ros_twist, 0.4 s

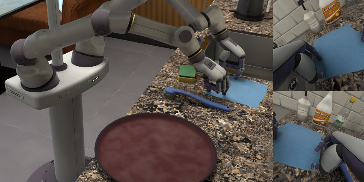R 733 94 18, 6 25 -97, 100 -7 5, 19, tips 16 22 137, 25 80 138, 5 36 98, -11 31 88. L 716 260 16, 0 -10 -99, -96 -28 3, 19, tips 17 -22 137, 25 -79 138, 5 -36 98, -11 -30 88. Camera 1149 -1034 694, -49 71 -51, 81 59 4

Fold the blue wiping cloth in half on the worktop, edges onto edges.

right_twist: {linear: {x: -0.003, y: -0.002, z: -0.003}, angular: {x: -0.01, y: 0.02, z: 0.00}}
right_gripper: {position: 0.019}
right_thumb: {thumb_x: 0.000, thumb_y: 0.000, thumb_z: 0.000}
right_index: {index_x: 0.000, index_y: 0.000, index_z: 0.000}
right_middle: {middle_x: 0.000, middle_y: 0.000, middle_z: 0.000}
right_ring: {ring_x: 0.000, ring_y: 0.000, ring_z: 0.000}
left_twist: {linear: {x: -0.003, y: -0.002, z: -0.002}, angular: {x: 0.00, y: 0.00, z: 0.00}}
left_gripper: {position: 0.020}
left_thumb: {thumb_x: 0.000, thumb_y: 0.000, thumb_z: 0.000}
left_index: {index_x: 0.000, index_y: 0.000, index_z: 0.000}
left_middle: {middle_x: 0.000, middle_y: 0.000, middle_z: 0.000}
left_ring: {ring_x: 0.000, ring_y: 0.000, ring_z: 0.000}
